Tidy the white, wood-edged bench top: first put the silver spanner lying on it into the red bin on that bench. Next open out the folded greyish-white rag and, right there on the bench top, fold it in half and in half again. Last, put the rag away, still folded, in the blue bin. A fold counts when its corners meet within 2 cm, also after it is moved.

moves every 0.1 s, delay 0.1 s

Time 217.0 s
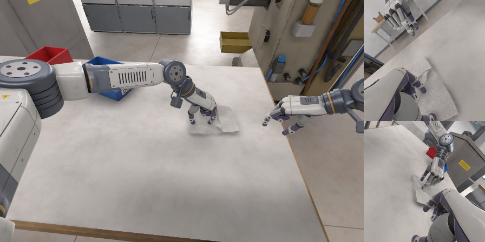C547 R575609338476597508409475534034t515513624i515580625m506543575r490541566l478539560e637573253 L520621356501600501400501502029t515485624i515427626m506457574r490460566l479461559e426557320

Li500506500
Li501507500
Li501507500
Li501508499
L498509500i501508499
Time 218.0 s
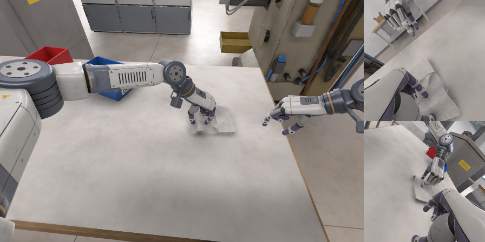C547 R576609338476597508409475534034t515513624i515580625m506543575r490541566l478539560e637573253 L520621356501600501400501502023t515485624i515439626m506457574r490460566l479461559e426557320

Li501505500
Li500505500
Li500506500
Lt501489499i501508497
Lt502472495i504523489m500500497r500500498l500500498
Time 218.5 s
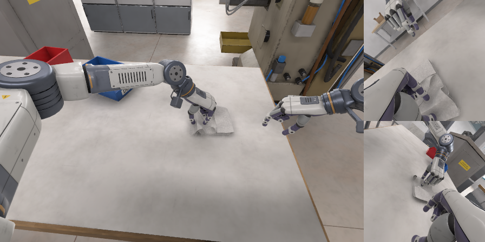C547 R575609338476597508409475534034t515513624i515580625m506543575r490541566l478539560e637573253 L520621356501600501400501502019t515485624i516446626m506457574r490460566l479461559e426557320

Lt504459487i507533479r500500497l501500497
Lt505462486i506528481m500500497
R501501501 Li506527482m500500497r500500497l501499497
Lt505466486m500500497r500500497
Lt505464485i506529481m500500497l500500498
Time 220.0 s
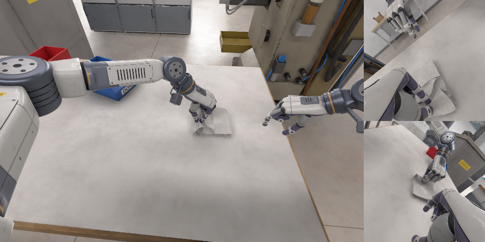C547 R576609338476597508409475534034t515513624i515580625m506543575r490541566l478539560e637572252 L520617355501600500400501502000t514471624i518458623m506455563r490458556l478458551e426555319

L503477499e501488500
L503480500e501490500
L502486499e501493500
L501492499e501495500
hold
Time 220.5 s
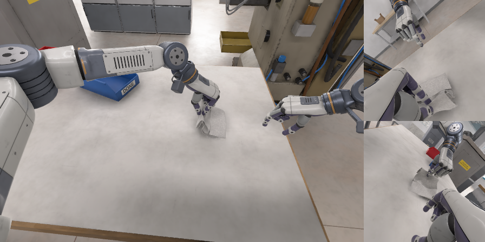C547 R576609338476597508409475534034t515513624i515580625m506543575r490541566l478539560e637572252 L521607355501600501400501502000t514471624i518457623m506455563r490457556l478458551e426550319

hold
L500500500
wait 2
L500495500500501500500
L499488500
L499478499500501500500
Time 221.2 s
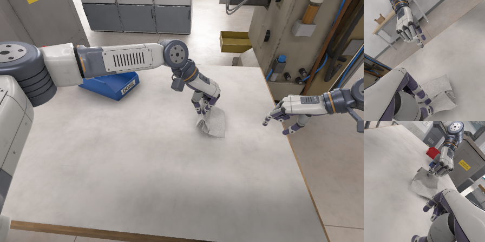C547 R576608338476597508409475534034t515513624i515580625m506543575r490541566l478539560e637572252 L521606354501600500400501502000t514471624i518457623m506455563r490457556l478458551e426549319

L499471498500501501500
L499466497500502501500e500483498
L500464497499502500500e502480498
L500464497499502500500
L502464496500502500500
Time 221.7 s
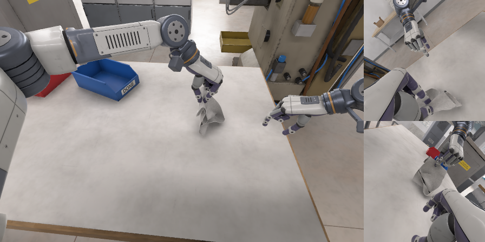C547 R576609338476597508409475534034t515513624i515580625m506543575r490541566l478539560e637572252 L521591354500600500400500505000t514471624i518457623m506455563r490457556l478458551e425542319

L504464494500502500500
L506466492500502500500
L509468491500502500500e509482498
L512473491
L516482490500501501500
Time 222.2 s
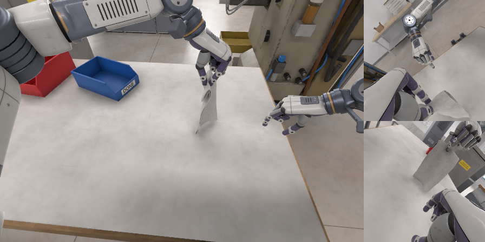C547 R576609338476597508409475534034t515513624i515580625m506543575r490541566l478539560e637573252 L523573350500600500400500509000t514471624i518457623m506455563r490457556l478458551e428533317

L517490491
L515495493
L511498496
hold
L502500499500500499500
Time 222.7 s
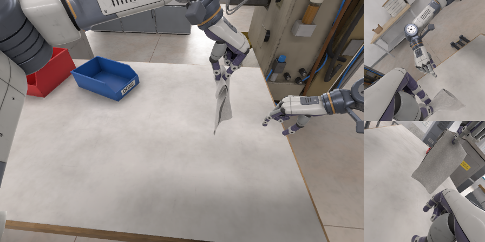C547 R576609338476597508409475534034t515513624i515580625m506543575r490541566l478539560e637573252 L531567346499600500400499510000t514471624i518457623m506455563r490457556l478458551e434530317

hold
hold
hold
hold
hold
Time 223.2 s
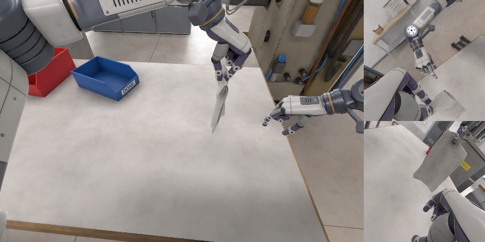C547 R576609338476597508409475534034t515513624i515580625m506543575r490541566l478539560e637573252 L531567346500600500400500510000t514471624i518457623m506455563r490457556l478458551e434530317

hold
hold
hold
hold
hold
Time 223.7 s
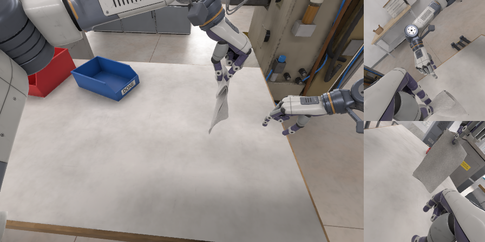C547 R576609338476597508409475534034t515513624i515580625m506543575r490541566l478539560e637573252 L531568346500600500400500510000t514471624i518457623m506455563r490457556l478458551e434530317

hold
hold
hold
hold
hold
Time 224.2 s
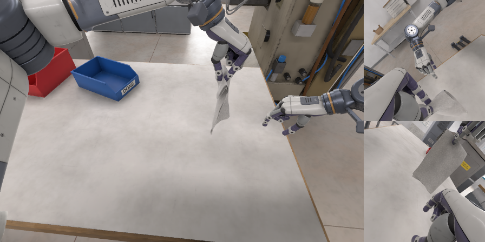C547 R576609338476597508409475534034t515513624i515580625m506543575r490541566l478539560e637573252 L531568346500600500400500510000t514471624i518457623m506455563r490457556l478458551e434530317

hold
hold
hold
hold
hold
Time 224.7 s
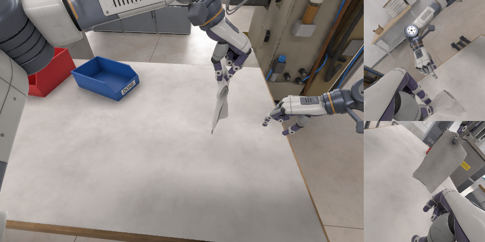C547 R576609338476597508409475534034t515513624i515580625m506543575r490541566l478539560e637573252 L531567346500600500400500510000t514471624i518457623m506455563r490457556l478458551e434530317

hold
hold
hold
hold
hold
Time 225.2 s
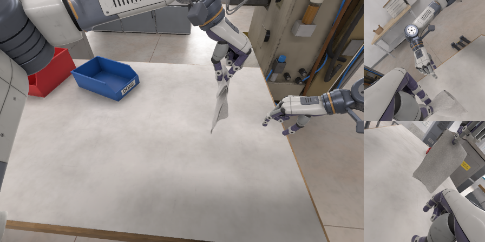C547 R576609338476597508409475534034t515513624i515580625m506543575r490541566l478539560e637573252 L531567346500600500400500510000t514471624i518457623m506455563r490457556l478458551e434530317

hold
L498504500
L496508501
L492514501
L487517501e487505499
L481518502
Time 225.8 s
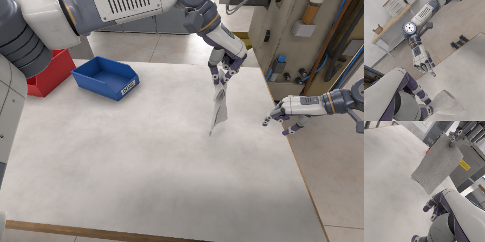C547 R576609338476597508409475534034t515513624i515580625m506543575r490541566l478539560e637573252 L529572346500600500400500510000t514471624i518457623m506455563r490457556l478458551e432531318

L476515503
L472515502
L470515502i507532476
L469519503
L469522503e475509493
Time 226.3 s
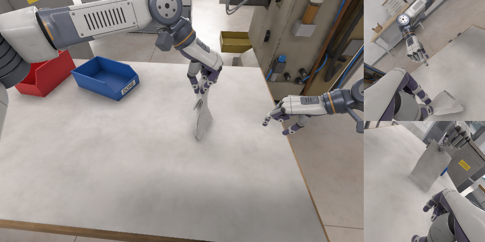C547 R576609338476597508409475534034t515513624i515580625m506543575r490541566l478539560e637572252 L516580347500600500400500510000t514471624i518457623m506455563r490457556l478458551e421536316

L470526503499500501500e477511493
L471528503e478514493
L471530502t506459481e477517492
L471530502e478515491
L470530502
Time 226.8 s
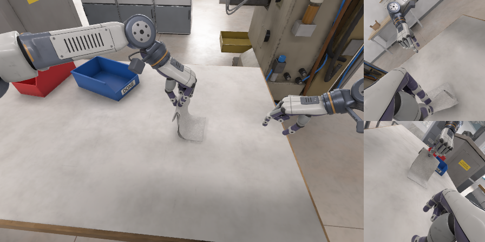C547 R576609338476597508409475534034t515513624i515580625m506543575r490541566l478539560e637573252 L500594349500600500400500510000t514471624i518457623m506455563r490457556l478458551e408543312

L471529503
L472529502
L473526502
L475521502
L478516502
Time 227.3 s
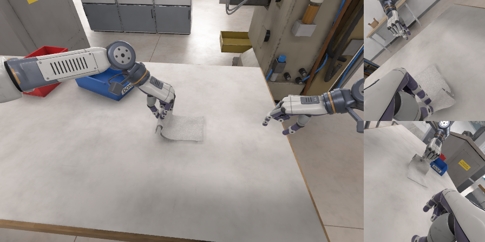C547 R576608338476597508409475534034t515513624i515580625m506543575r490541566l478539560e637572252 L485608350500600499400500510000t514471624i518457623m506455563r490457556l478458551e398552307

L483511502e492503494
L489507501
hold
L499501500
hold
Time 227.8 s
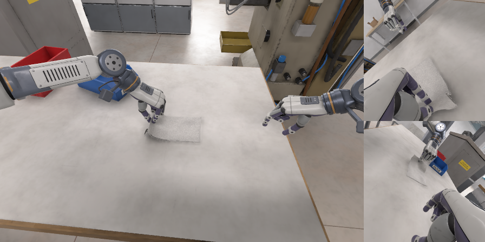C547 R576609338476597508409475534034t515513624i515580625m506543575r490541566l478539560e637572252 L479613351500600499400500510000t514471624i518457623m506455563r490457556l478458551e394554304

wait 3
L500503500
L501506500
L501510500
L501512501501499499500
L501512500
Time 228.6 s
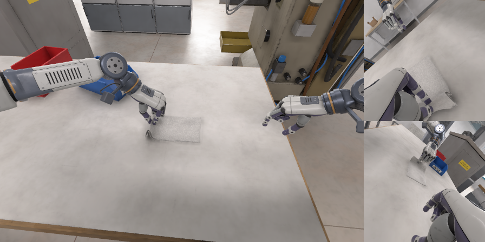C547 R576609338476597508409475534034t515513624i515580625m506543575r490541566l478539560e637573252 L479616351500600500400500509000t514471624i518457623m506455563r490457556l478458551e394555305

L501510500
L501509500
L501508500
L501506500
hold
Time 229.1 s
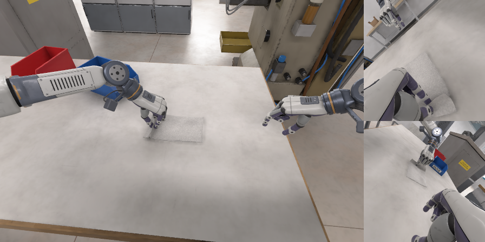C547 R576609338476597508409475534034t515513624i515580625m506543575r490541566l478539560e637573252 L480620351500600500400500509000t514471624i518457623m506455563r490457556l478458551e394558305

L500504500
hold
hold
L499504500t506460482i507531477
L497505500t504471489i504518488m500501503r500500502l500501501
L495505500t502495499i499489501m500501506r500502506l500501503
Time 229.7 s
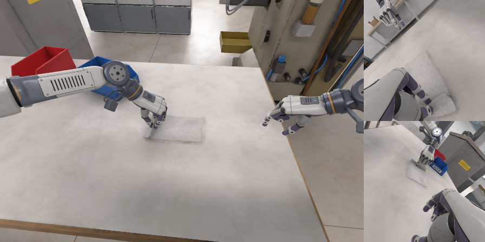C547 R576609338476597508409475534034t515513624i515580625m506543575r490541566l478539560e637573253 L480621351500600501400500509000t514471624i518457623m506455563r490457556l478458551e394558305

L494505500t501514501i497470503m500501510l501503506
L494505501t501518501i497465502m500500509r500501507l501502507
L495505500t502522501i498466500m500500505
L495505500t502517500i499475498r500500502
L494505500t502513499i500484498r500500502
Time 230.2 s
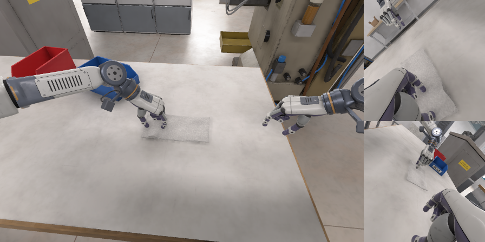C547 R576609338476597508409475534034t515513624i515580625m506543575r490541566l478539560e637573253 L478621351501600501400500509030t514483624i515419625m506456574r490459565l479461559e393559304

L494505500t502511500i500497500
L494505500t501507500i500508502
L494505500t501504500i500511502
L493505500t501499500
L493505500t501478499i502521498m500500498r500500498l500499499e497498498
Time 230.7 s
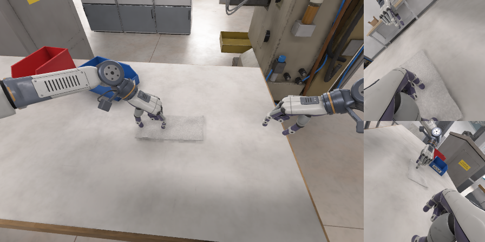C547 R576609338476597508409475534034t515513624i515580625m506543575r490541566l478539560e637573253 L475621352500600501400500509042t515493623i515416625m506456574r490459566l479461559e392559303

L494505500t502462493i504535492m500500497r500500497l501500497
L494505500t503458490i505537489m500500497r500500497l501500497
L495504501t502474492i502520493m500500497r500500497l501500497
L495502501t498526505i496473506m500500503r500500502l500500502
L495502500t498533505i495469505r500500502
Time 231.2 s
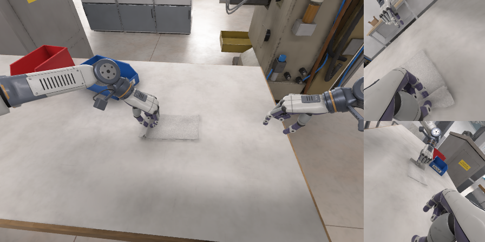C547 R576607338476597508409475534034t515513624i515580625m506543575r490541566l478539560e637572252 L473620352500600501400500509000t516462620i518444621m507456570r490460563l479461556e391557302

L495503500t499536503i496467503
L495506500t500525500i498478499r500500501l500500502
L494506501t501518499r500500501
L494505501t501509499i501499500
L494505500t502502500i502509501
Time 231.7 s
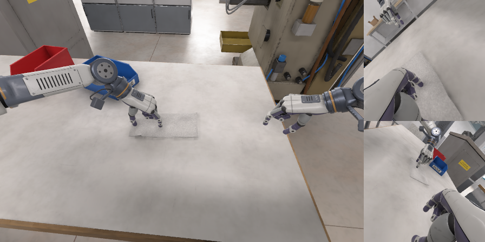C547 R576608338476597508409475534034t515513624i515580625m506543575r490541566l478539560e636572252 L471620352500600501400500509053t514499624i513407624m507456574r490460566l479461560e390557302

L494504500t502498500i502512501
Lt501495500i501513500
L497505500t501492500i501512500
Lt501491501i501509500
Lt501490501i501507500
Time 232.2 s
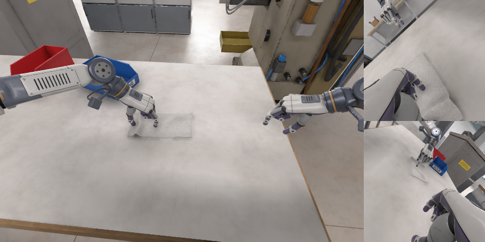C547 R576607338476597508409475534034t515513624i515580625m506543575r490541566l478539560e637572253 L470619352501600501400501509043t515496624i515420625m507456574r490460566l479461560e389557301

Lt501490501
Lt501490500
Lt501490500
Lt501491499i501500500
Li500499500
